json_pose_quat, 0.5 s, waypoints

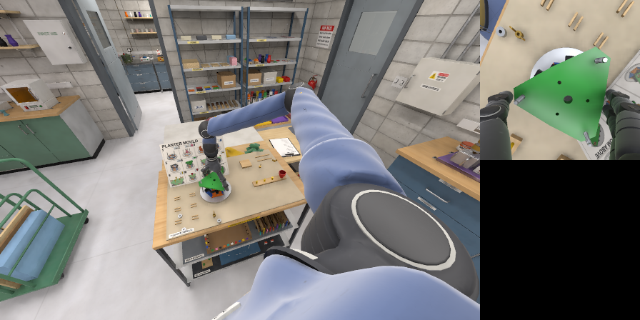R 732 -402 985, 0 -1 -100, 99 11 0, 152, tips 0 -97 174, 15 93 177, -15 92 177. Base. Camera 121 -65 1738, 57 -50 -65, -66 -75 0
{"arm": {"position": [0.732, -0.402, 0.985], "rotation": [0.003, 0.666, 0.746, -0.006], "gripper": 0.152, "thumb": [0.000, -0.097, 0.174], "index": [0.015, 0.093, 0.177], "middle": [-0.015, 0.092, 0.177]}, "base": [0.000, 0.000, 0.000]}

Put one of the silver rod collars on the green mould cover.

{"arm": {"position": [0.732, -0.401, 1.006], "thumb": [0.000, -0.101, 0.171], "index": [0.015, 0.100, 0.172], "middle": [-0.015, 0.100, 0.172]}}
